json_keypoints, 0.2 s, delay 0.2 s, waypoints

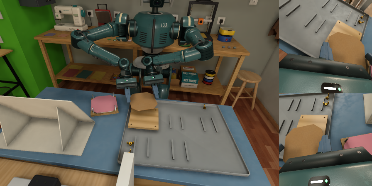R 512 -105 74, 71 22 -67, 31 -95 2, 0. L 462 47 78, 70 28 -66, 35 -94 -2, 0. Base. Camera 1181 8 620, -81 -6 -59, -10 99 3
{"right": {"points": [426.3, -131.0, 154.2, 508.8, -95.0, 74.2, 515.0, -114.0, 74.6]}, "left": {"points": [378.7, 14.0, 157.8, 465.6, 38.0, 78.0, 458.6, 56.7, 78.5]}, "base": [0.0, 0.0, 0.000]}

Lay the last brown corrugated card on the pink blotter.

{"right": {"points": [423.9, -127.4, 155.0, 505.1, -88.2, 75.2, 511.7, -107.1, 75.2]}, "left": {"points": [378.5, 10.8, 159.3, 466.3, 31.7, 79.6, 459.4, 50.9, 79.7]}, "base": [-14.9, -68.6, -0.004]}
